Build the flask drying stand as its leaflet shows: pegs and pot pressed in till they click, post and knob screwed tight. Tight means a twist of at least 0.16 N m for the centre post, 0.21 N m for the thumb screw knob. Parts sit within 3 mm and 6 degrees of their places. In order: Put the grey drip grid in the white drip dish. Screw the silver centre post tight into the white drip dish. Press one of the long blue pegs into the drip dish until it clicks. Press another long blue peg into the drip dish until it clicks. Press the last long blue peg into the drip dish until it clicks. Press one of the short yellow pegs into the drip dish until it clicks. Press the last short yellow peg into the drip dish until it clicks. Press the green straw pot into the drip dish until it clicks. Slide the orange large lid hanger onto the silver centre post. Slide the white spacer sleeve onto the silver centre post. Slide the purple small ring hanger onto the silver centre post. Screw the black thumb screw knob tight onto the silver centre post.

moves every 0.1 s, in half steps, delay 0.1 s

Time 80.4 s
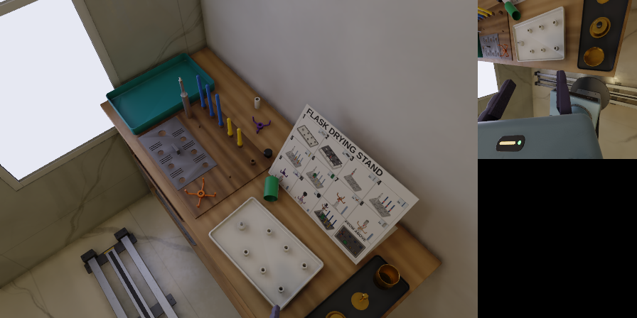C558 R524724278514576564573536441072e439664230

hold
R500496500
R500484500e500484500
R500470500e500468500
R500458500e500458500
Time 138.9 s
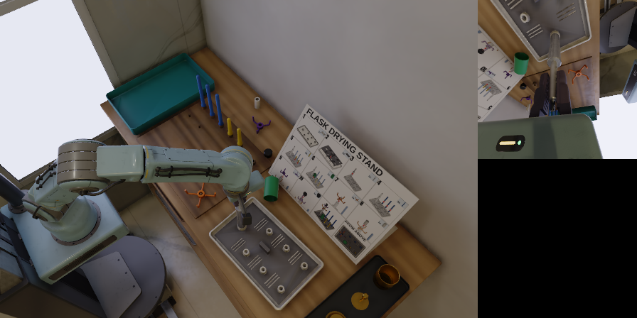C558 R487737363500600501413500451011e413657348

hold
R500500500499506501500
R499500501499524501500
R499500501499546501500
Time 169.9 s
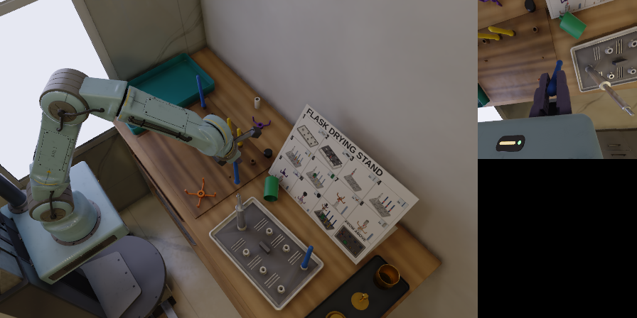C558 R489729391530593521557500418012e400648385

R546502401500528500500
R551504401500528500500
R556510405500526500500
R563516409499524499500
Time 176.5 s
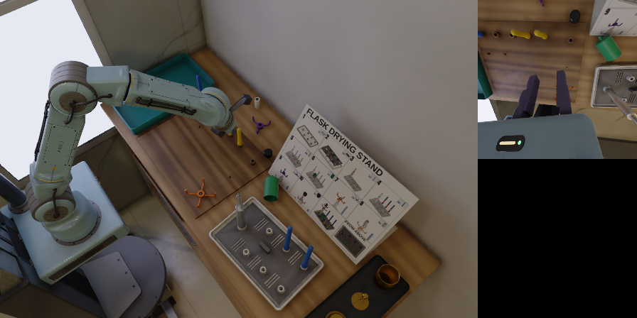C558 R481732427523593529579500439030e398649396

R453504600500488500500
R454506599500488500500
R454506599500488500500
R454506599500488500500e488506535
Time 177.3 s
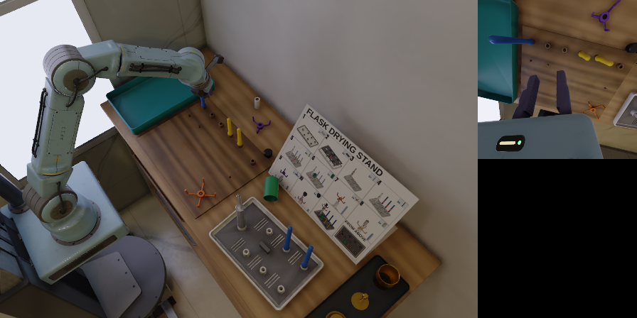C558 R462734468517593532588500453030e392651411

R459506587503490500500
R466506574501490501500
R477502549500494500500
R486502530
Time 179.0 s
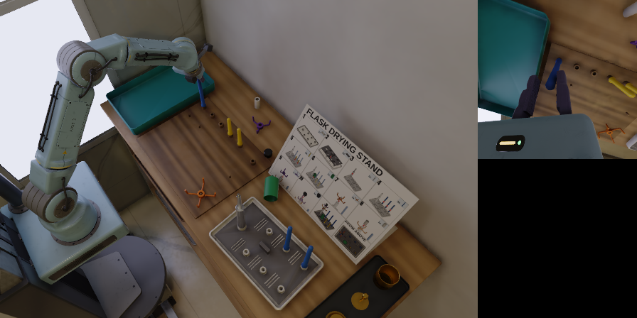C558 R453746493515593534592500461030e391661427

R499506504
hold
R500500500500500500470
hold
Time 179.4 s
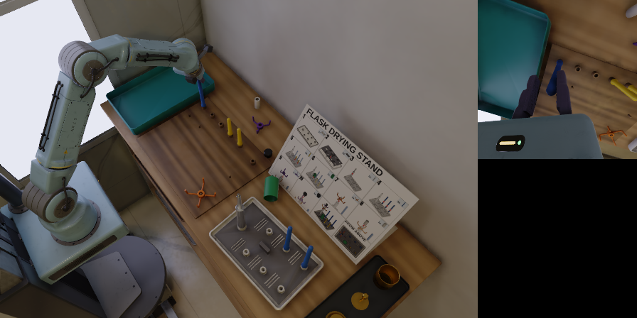C558 R453747494515593534592500461030e392663428

hold
hold
hold
hold
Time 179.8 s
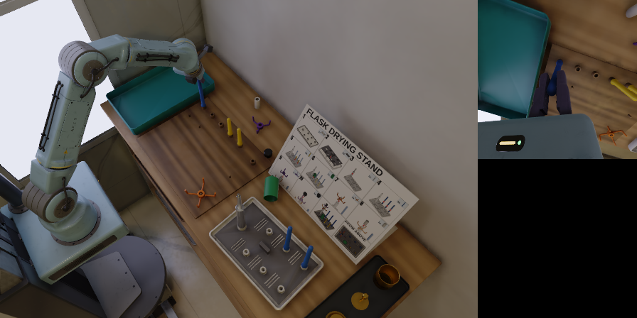C558 R453747494515593534592500461012e392663428

hold
hold
R500490500
R500478500
R500464500
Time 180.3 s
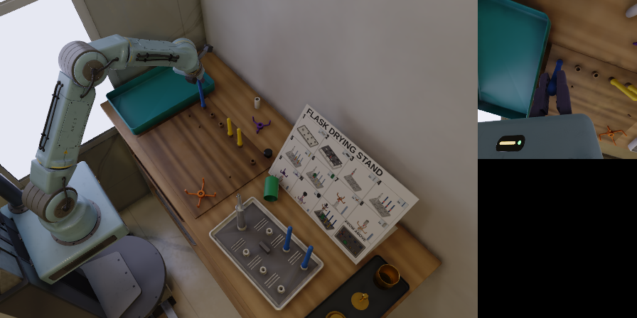C558 R453747494515593534592500461012e391662428

R500458500
R500464500
R500476500
R500490500
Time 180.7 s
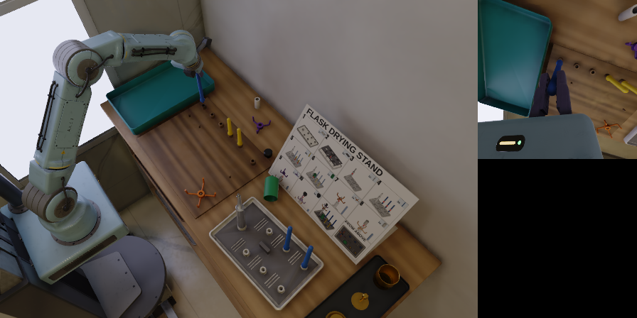C558 R453739494515593534592500461012e389660427

hold
R500500500
hold
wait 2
R506498487500502500500
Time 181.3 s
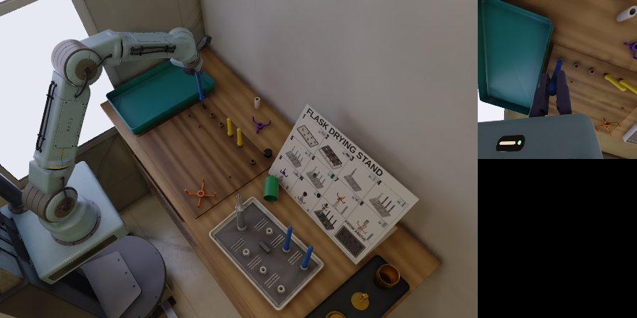C558 R453737494515593534592500461012e389660426

R513496471500504500500
R524492446500508500500e510484468
R533490427500512500500
R541488410499514501500
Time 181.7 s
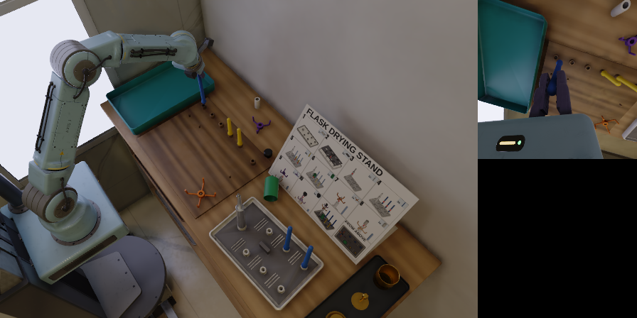C558 R457736485517593534590500457012e390656420

R542486403499514501500
R543488401500514500500
R542488403500514500500
R543488401500514500500
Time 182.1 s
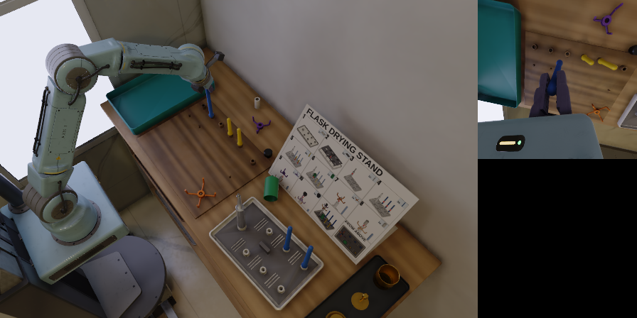C558 R466734464520593532585500447012e392652410

R543486401500514500500
R543486401500516500500
R542488403500516500500
R543490401500516500500
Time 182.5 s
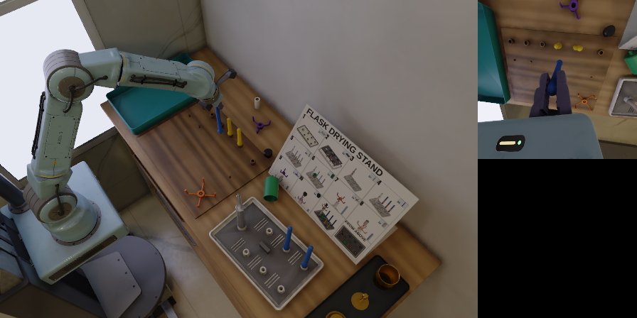C558 R474731445523593530579500439012e394649404

R544490400500518500500
R544492400500518500500
R544494400500520500500e521500465
R543496399500522500500e522502466
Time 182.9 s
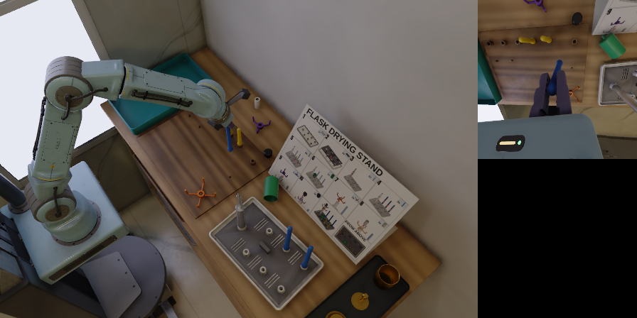C558 R483729424526593527571500429012e397649397

R543498399500524500500e525506472
R543500401500524500500e527510476
R544500400499524499500e530512476
R543502399499524499500
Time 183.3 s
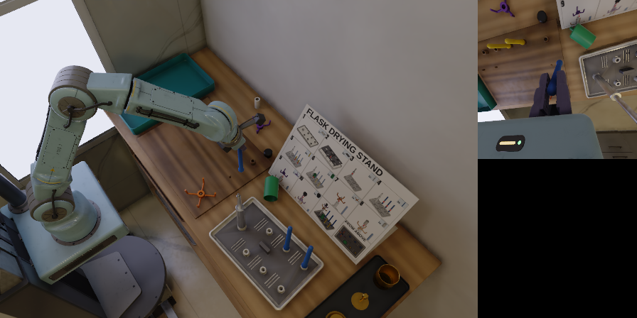C558 R493728402530593522557501418012e402650390

R544500400500524500500
R544500397500524500500
R543500399500524500500
R542502400500526500500
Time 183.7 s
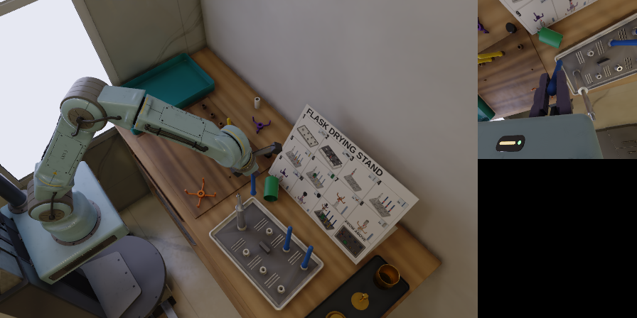C558 R503728376534593515540500408012e412655383

R542506406500524500500
R533526425500520500500
R520544451499514499500
R509542478499510499500
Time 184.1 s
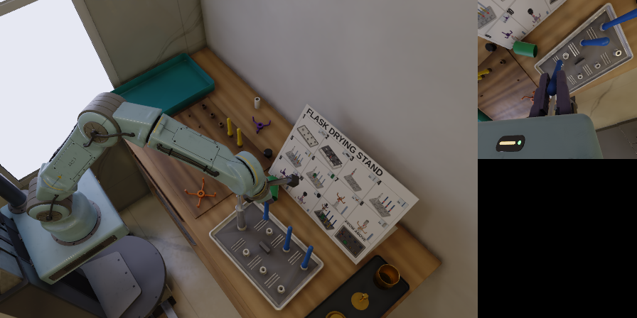C558 R510731359535593510525501403012e418660379

R503530494
R500514500
R500504500
hold
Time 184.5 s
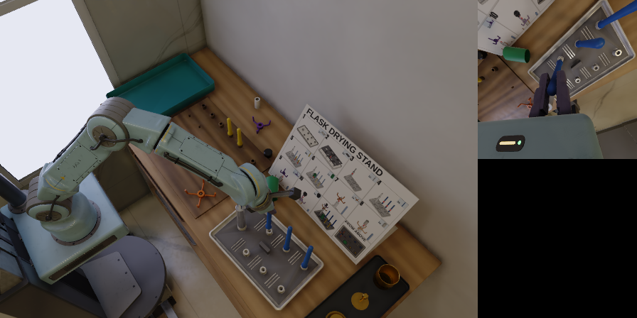C558 R512738357536593508521500402012e421662378

hold
R500500500
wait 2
R501506501
R503514500
R503518500
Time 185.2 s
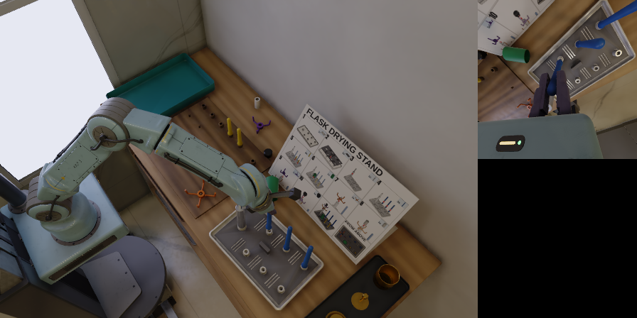C558 R512739357536593508521500402012e421662378

R503516500
R501516501
R500516500
R500516500
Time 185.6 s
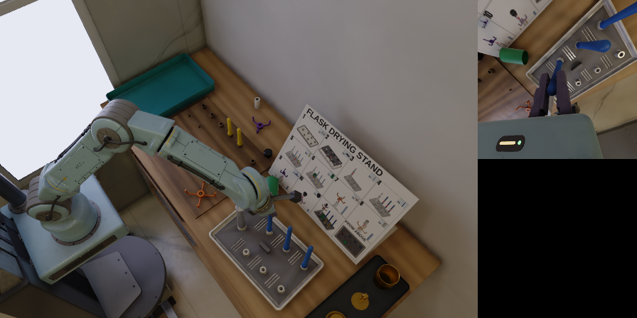C558 R512742357536593508521500402012e423664378

R500516500
R500518500
R500520500
R500522500
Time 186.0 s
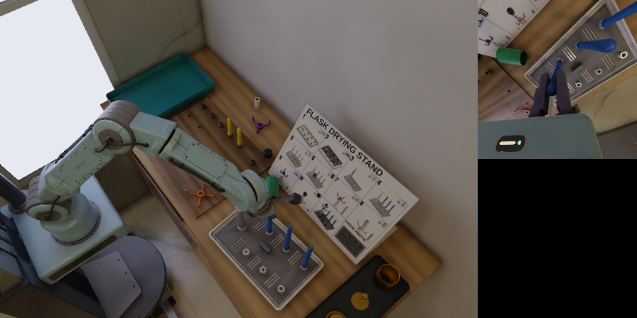C558 R512745357537593508521500402012e424665378

R501524501
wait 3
R501512501
R501506501
R500502500
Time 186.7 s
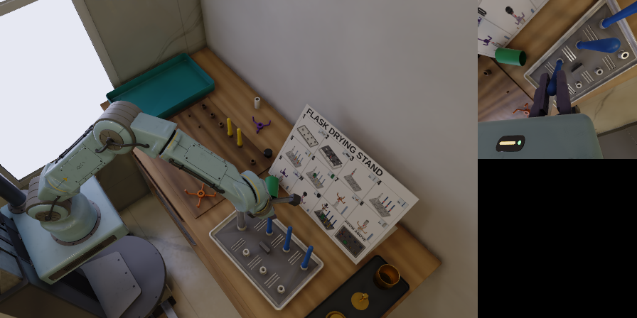C558 R512746357537593508521500402012e424665378

R500498500
hold
hold
R500498500500500500514
R500498500500500500513
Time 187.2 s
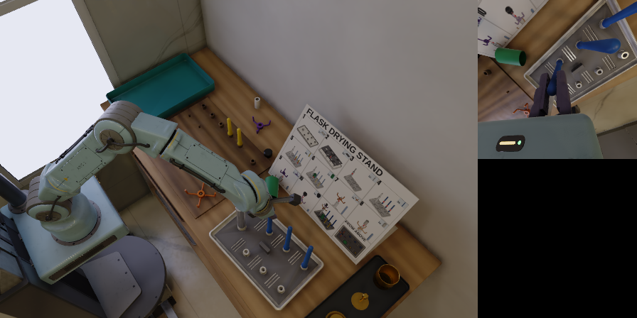C558 R512746357536593508521500402012e424665378

hold
hold
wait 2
R498496496
R495490493
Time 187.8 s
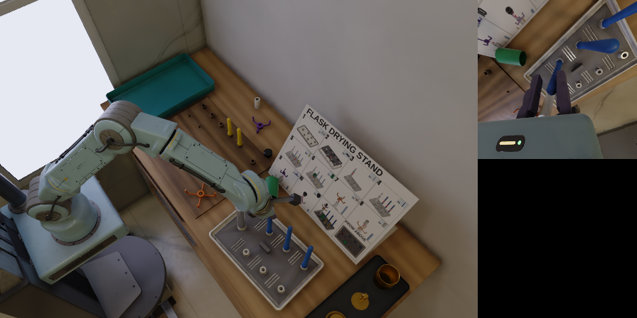C558 R512746357536593508521500402025e424665378

R491472492
R484454497500500500505
R478442512500498500500e466468499
R475442531500494500500e461464505
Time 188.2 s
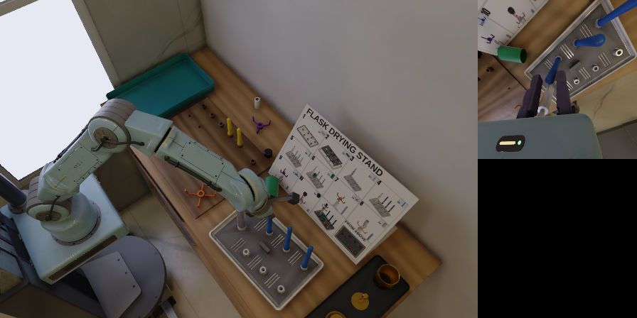C558 R510738356537593508521500402029e419660378

R475456561500488500500
R476472586500484503500
R477486600499480501500
R476494602500476500500
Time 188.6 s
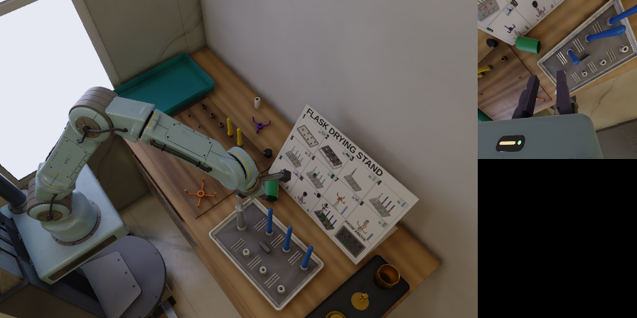C558 R505730368535593511529500404030e413655382

R476506602500474500500
R476514602500472500500
R477520603500470500500
R477522598500470500500
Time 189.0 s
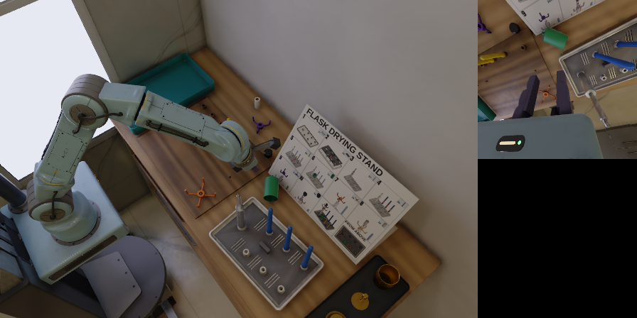C558 R500731390533593517547500412030e408653388

R475526599501470501500
R477530598501472501500
R477536595500474500500
R478542593501478499500
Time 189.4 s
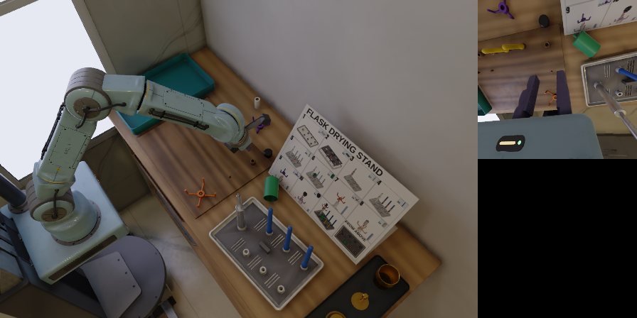C558 R495736411528593524565500424030e407654394

R479548589501482499500
R480554585500486500500
R481550575500488500500
R485544559500492500500e512520522
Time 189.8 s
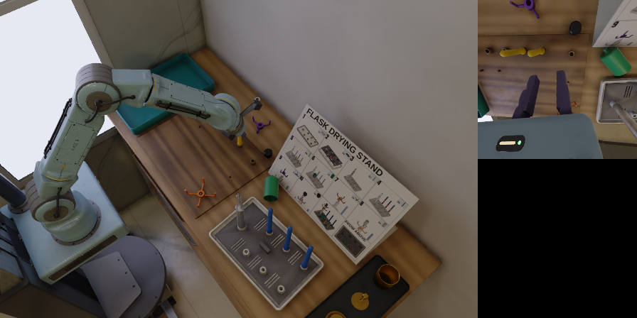C558 R490747431525593528575500434030e409658402

R489532542500494500500
R494518524
R498508511
hold
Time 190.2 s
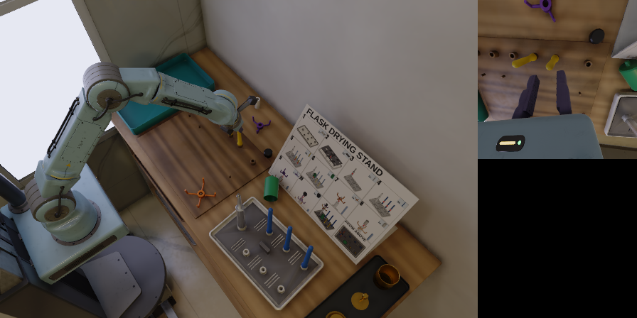C558 R488754441523593529578500438030e411662407

hold
hold
hold
R501508501
R503520503
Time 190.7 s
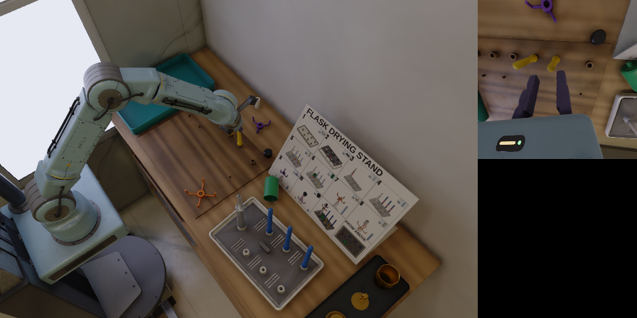C558 R488754441523593529578500438030e411662407

R506534508
R508540512
R506540514
R505532512
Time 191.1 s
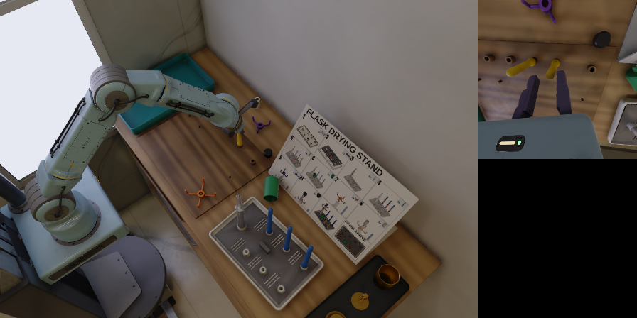C558 R489761443523593529578500438030e414666408

R502522510
R499512507
R499506504
R500502500
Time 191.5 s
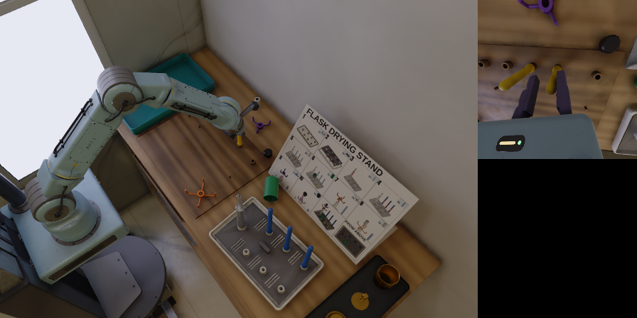C558 R490766445523593529578500438030e417669410

hold
R500500500500500500470
R500500500
hold
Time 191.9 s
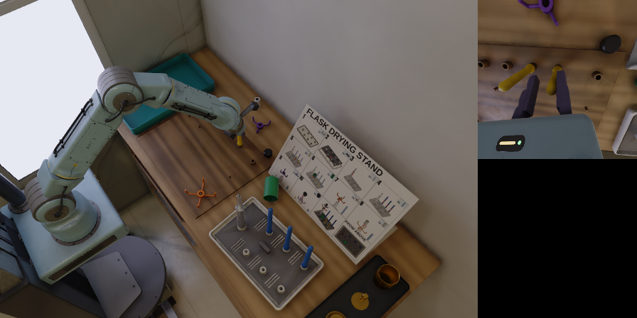C558 R490766445523593529578500438028e417669410

hold
hold
hold
hold
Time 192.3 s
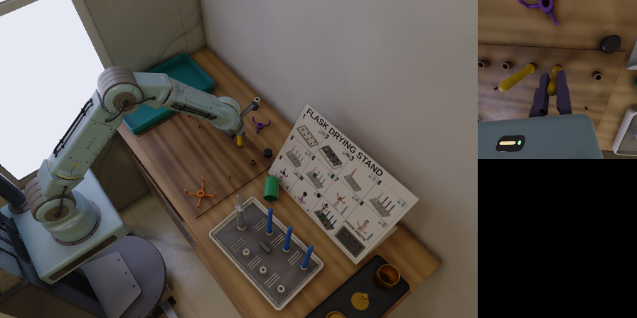C558 R490766445523593529578500438012e417669410

hold
R500490500
R500476500
R500460500
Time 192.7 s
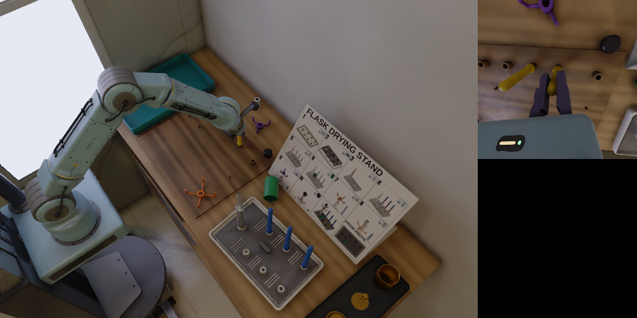C558 R490765445523593529578500438011e416668410

R499452501
R500458500
R500472500
hold
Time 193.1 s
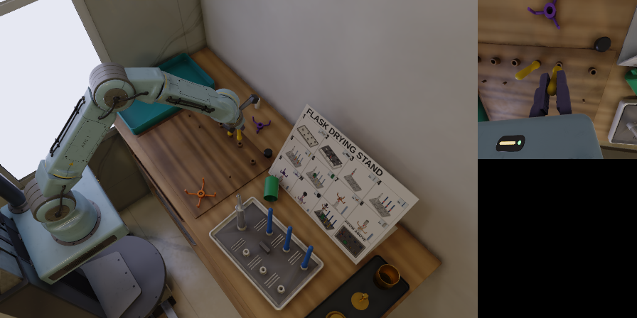C558 R490756445523593529578500438011e412664410

R500496500
hold
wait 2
R504494490
R506484476500502500500
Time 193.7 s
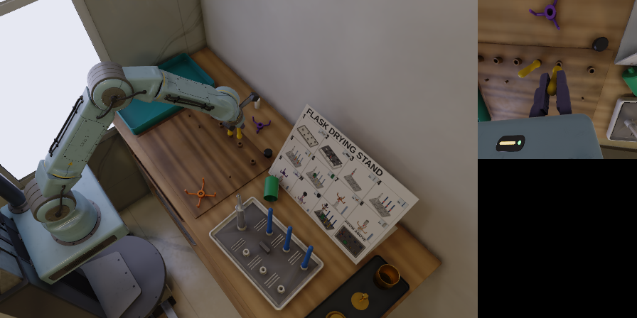C558 R490755445523593529578500438011e412664409

R510470450500506500500
R515458430500508500500
R518450417501510501500
R519446410500512500500
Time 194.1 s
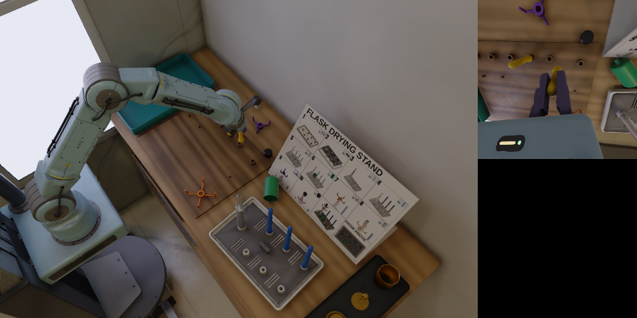C558 R492747433525593528575500434011e410659402

R521446408500512500500
R521444408500512500500
R521444408500512500500
R521444408500512500500
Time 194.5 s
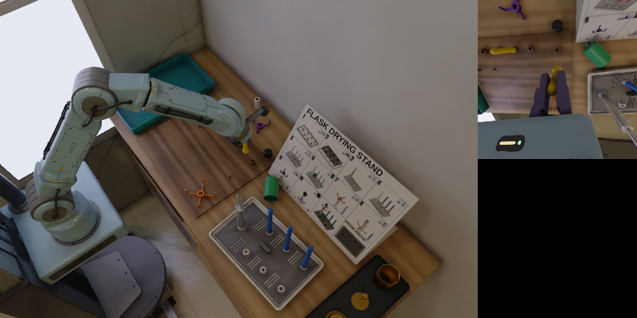C558 R496737415527593526570500429011e409655395

R521446408499510501500
R521446408499512501500
R521448408500514500500
R522454404499516499500e505496459
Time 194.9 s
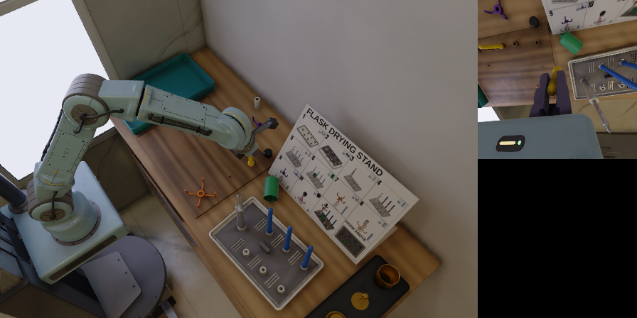C558 R500725395528593524563500423011e408653387

R522464401500514500500
R523470397500514500500
R523482394500516500500
R524492393500518500500
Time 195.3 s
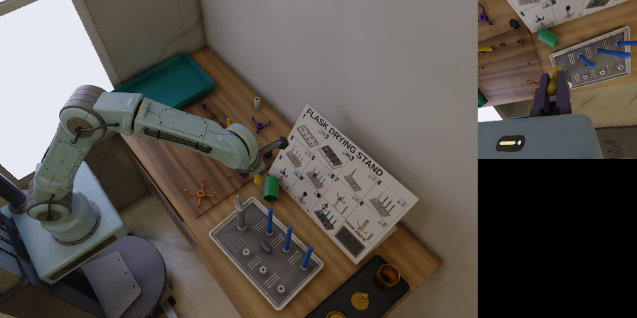C558 R505716373531593520554500416011e411653378

R524498393500518500500
R523502394500518500500
R523510394499518499500
R523524397499518499500
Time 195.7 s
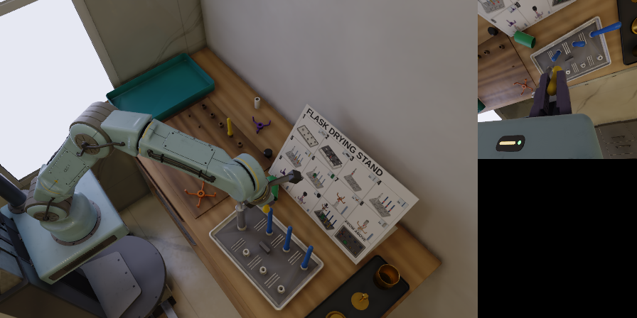C558 R510715350533593516543500409011e417658369

R519544407500518500500
R518564417500516500500
R515580433500512500500
R511590446499508499500
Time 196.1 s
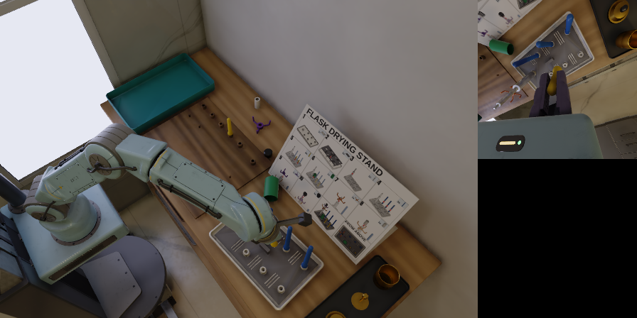C558 R514724329535593511530500405011e425666360

R509596451499508499500
R509596451500508500500
R509586460500506500500
R507574466500506500500
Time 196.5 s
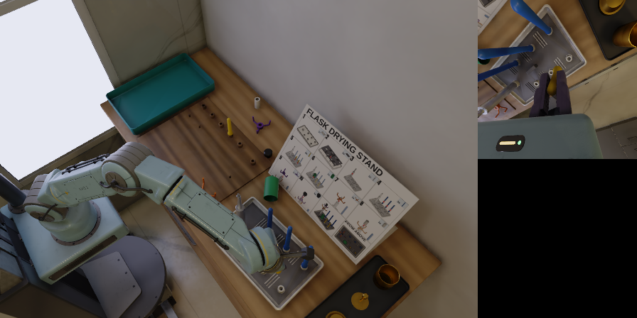C558 R516744318535593509524500403011e431675354

R504548477
R502530486500502500500
R500512494
hold
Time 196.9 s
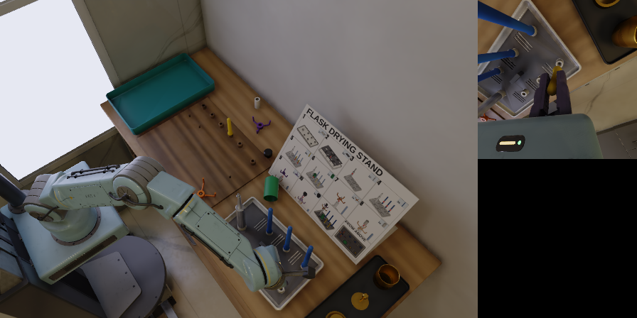C558 R518756312536593508521500402011e435682351

R500500500
hold
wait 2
R503506500
R506512500
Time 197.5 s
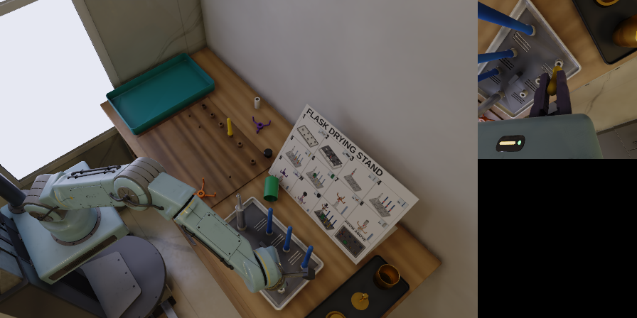C558 R518757312536593508521500402011e435682350

R506518500
R504516498
R503516500
R501516501
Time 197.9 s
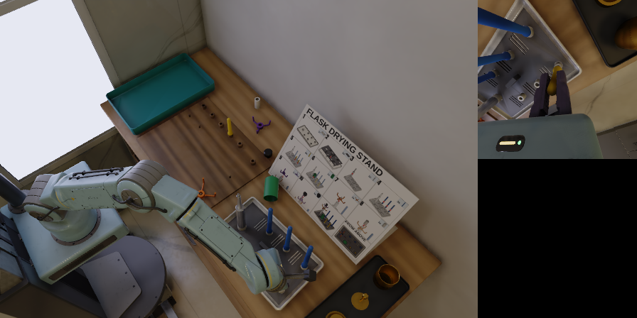C558 R519760312536593508521500402011e437684350

R500516500
R500516500
R500520500
R500522500
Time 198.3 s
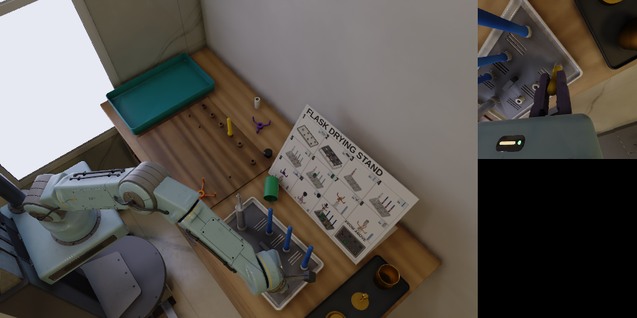C558 R519763312536593508521500402011e437686350

R500526500
R500526500
hold
R500522500
hold
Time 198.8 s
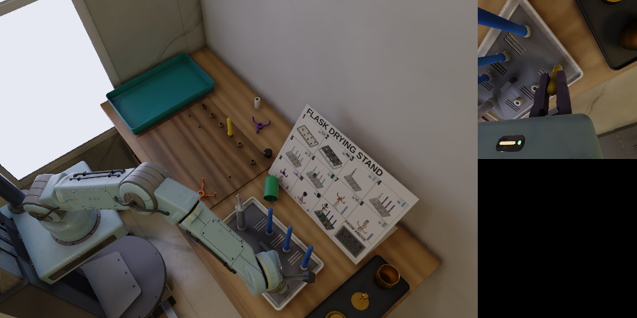C558 R519764312536593508522500402011e438686349

hold
R500516500
R500510500
R500504500
R500500500
R500498500
hold
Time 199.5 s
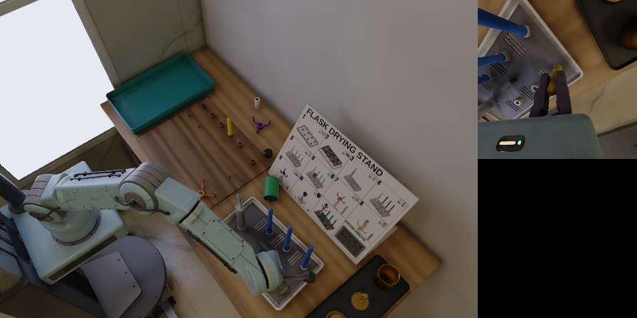C558 R519764312536593508522500402011e438686350

hold
R500498500500502500514
R500498500500502500513
R500500500500500500500
hold
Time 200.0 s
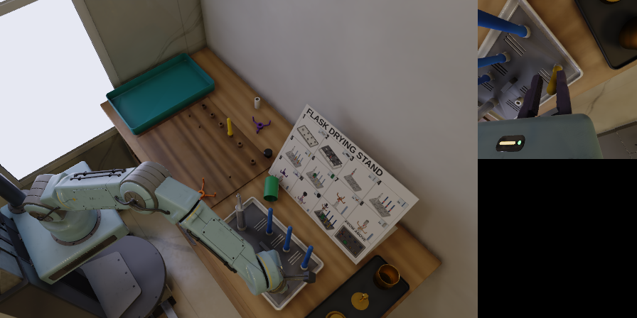C558 R519764312536593507521500402025e438686350

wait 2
R498496496
R495486493
R490466493
R483448495500500500505
